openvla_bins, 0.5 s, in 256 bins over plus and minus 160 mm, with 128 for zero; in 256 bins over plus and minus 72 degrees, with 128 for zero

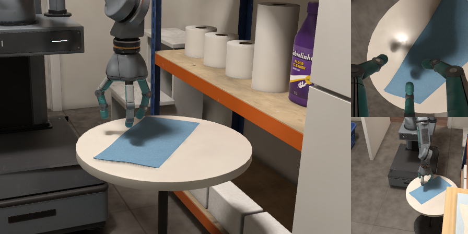R -112 -2 1165, -3 95 32, 96 12 -27, 68, tips 0 -54 147, 31 18 146, -31 18 147. Camera 896, 3 -95 -32

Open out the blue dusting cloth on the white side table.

128 127 130 128 131 128 122 128 128 128 128 128 128 128 128 128
